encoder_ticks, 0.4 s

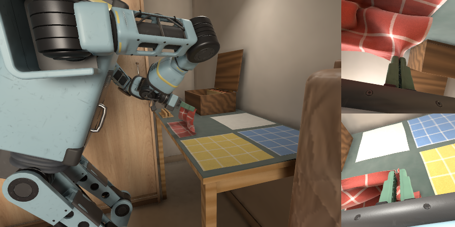R joints 115 -10 -120 111 -149 102 -48, 437 69 893, 87 -1 -49, -1 -100 0, 8. L joints 54 54 -67 143 -12 -83 78, 439 209 891, 87 -1 -49, 1 100 0, 2. Torso joints 424. Base. Camera 165 -676 1073, 22 94 -24, 97 -24 -6
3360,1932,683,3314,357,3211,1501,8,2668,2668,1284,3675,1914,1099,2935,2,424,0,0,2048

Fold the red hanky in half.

3392,1952,698,3301,362,3183,1473,4,2709,2659,1310,3659,1961,1106,2917,0,424,0,0,2048
